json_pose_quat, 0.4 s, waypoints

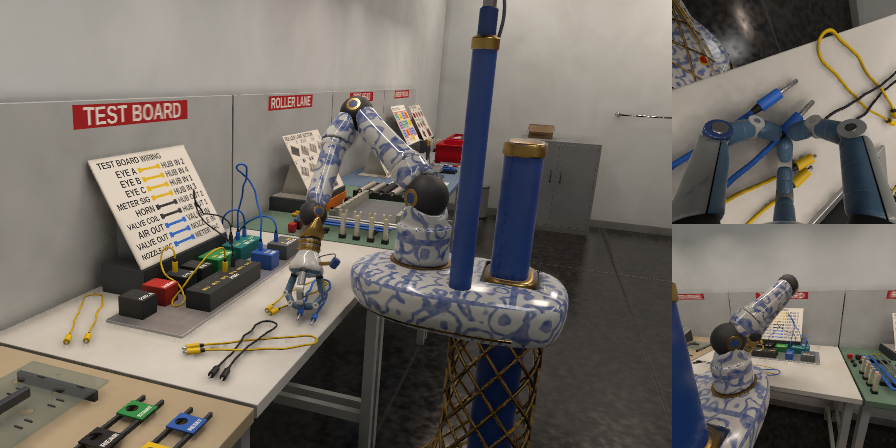R 318 175 21, -11 51 -85, 77 58 25, 8, tips 0 -12 132, 11 6 130, -9 6 132. Base. Camera -190 1457 597, 31 -92 -25, -94 -33 5
{"arm": {"position": [0.318, 0.175, 0.021], "rotation": [0.163, -0.402, -0.875, -0.217], "gripper": 0.008, "thumb": [0.000, -0.012, 0.132], "index": [0.011, 0.006, 0.130], "middle": [-0.009, 0.006, 0.132]}, "base": [0.000, 0.000, 0.000]}

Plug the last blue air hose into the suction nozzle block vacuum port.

{"arm": {"position": [0.317, 0.175, 0.049], "rotation": [0.162, -0.401, -0.874, -0.220], "gripper": 0.000, "thumb": [0.000, -0.006, 0.129], "index": [0.006, 0.003, 0.127], "middle": [-0.002, 0.001, 0.127]}}
